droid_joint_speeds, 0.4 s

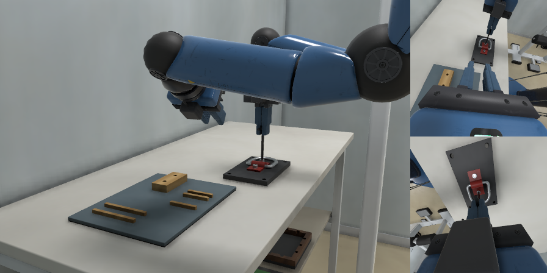R joints -1 15 91 0 -106 -83, 526 -206 950, 0 0 -100, 99 -11 0, 5. L joints -1 21 77 55 -94 97, 566 27 1021, 0 -82 -57, -100 0 0, 24. Torso joints 801. Camera 240 760 1159, 42 -88 -22, -91 -43 0

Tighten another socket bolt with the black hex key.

[0.00, 0.00, 0.00, 0.00, 0.00, 1.92, 1.00, 0.00, 0.00, 0.00, 0.00, 0.00, 0.00, 0.75, 0.000]
